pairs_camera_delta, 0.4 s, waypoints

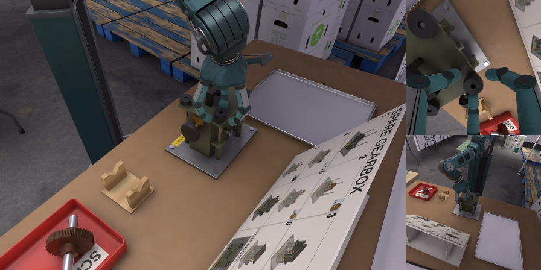R 42 -49 627, -1 71 70, -19 69 -70, 45, tips 0 -31 152, 27 15 152, -27 15 152. Base. Camera 571, 1 -71 -70

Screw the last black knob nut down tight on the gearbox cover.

position x=+0 y=+0 z=+0 rotation rx=+0.0 ry=+0.1 rz=+0.1 grip=-12 thumb thumb_x=+0 thumb_y=+7 thumb_z=+0 index index_x=-8 index_y=-5 index_z=+0 middle middle_x=+7 middle_y=-5 middle_z=+0 | base forward=+0 left=+0 turn_left=+0.0
